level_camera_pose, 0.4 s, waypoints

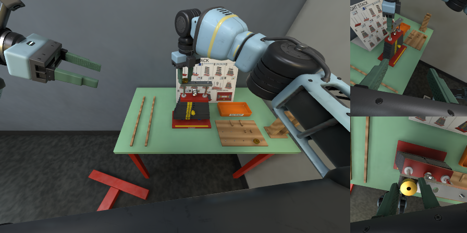R 45 294 488, 0 100 0, 89 0 45, 37. L -212 156 285, 80 54 27, 31 1 -95, 74. Base. Head -7 49. Camera 587, 0 75 66, 100 0 0
R511574372500600500589500545037 L447539321580554527531501405074 B500500500 E500500

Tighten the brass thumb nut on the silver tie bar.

R511574372500600500590500543000
